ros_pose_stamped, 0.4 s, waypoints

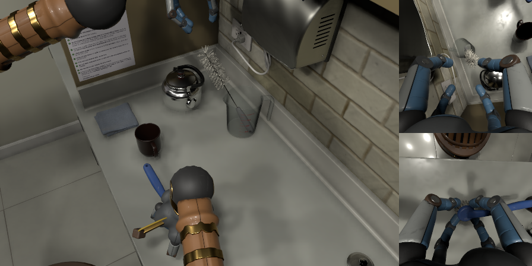R 502 -158 79, -1 25 -97, 70 69 17, 37, tips 0 -29 178, 25 0 177, -1 27 178, -31 0 177. L 795 276 366, 23 -46 -86, -94 -34 -7, 86, tips 0 53 179, 53 0 179, 0 -53 179, -53 0 179. Camera 353 -551 885, 32 60 -73, 88 -47 -1
right_pose: {position: {x: 0.5019, y: -0.1584, z: 0.0789}, orientation: {x: -0.374, y: -0.919, z: -0.114, w: 0.053}}
right_gripper: {position: 0.0367}
right_thumb: {thumb_x: 0.0000, thumb_y: -0.0291, thumb_z: 0.1778}
right_index: {index_x: 0.0254, index_y: -0.0005, index_z: 0.1769}
right_middle: {middle_x: -0.0010, middle_y: 0.0272, middle_z: 0.1775}
right_ring: {ring_x: -0.0312, ring_y: 0.0002, ring_z: 0.1770}
left_pose: {position: {x: 0.7953, y: 0.2758, z: 0.3665}, orientation: {x: 0.785, y: -0.559, z: 0.235, w: 0.124}}
left_gripper: {position: 0.0864}
left_thumb: {thumb_x: 0.0000, thumb_y: 0.0530, thumb_z: 0.1786}
left_index: {index_x: 0.0526, index_y: -0.0001, index_z: 0.1787}
left_middle: {middle_x: 0.0002, middle_y: -0.0530, middle_z: 0.1791}
left_ring: {ring_x: -0.0527, ring_y: -0.0001, ring_z: 0.1790}

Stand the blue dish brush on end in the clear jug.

right_pose: {position: {x: 0.5499, y: -0.1369, z: 0.1328}, orientation: {x: -0.317, y: -0.943, z: -0.090, w: -0.041}}
right_gripper: {position: 0.0218}
right_thumb: {thumb_x: 0.0000, thumb_y: -0.0111, thumb_z: 0.1683}
right_index: {index_x: 0.0034, index_y: -0.0005, index_z: 0.1649}
right_middle: {middle_x: 0.0010, middle_y: 0.0022, middle_z: 0.1635}
right_ring: {ring_x: -0.0072, ring_y: 0.0001, ring_z: 0.1641}
left_pose: {position: {x: 0.7958, y: 0.2766, z: 0.3661}, orientation: {x: 0.785, y: -0.559, z: 0.235, w: 0.124}}
left_gripper: {position: 0.0861}
left_thumb: {thumb_x: 0.0000, thumb_y: 0.0531, thumb_z: 0.1786}
left_index: {index_x: 0.0524, index_y: -0.0004, index_z: 0.1792}
left_middle: {middle_x: 0.0004, middle_y: -0.0527, middle_z: 0.1792}
left_ring: {ring_x: -0.0530, ring_y: -0.0001, ring_z: 0.1791}
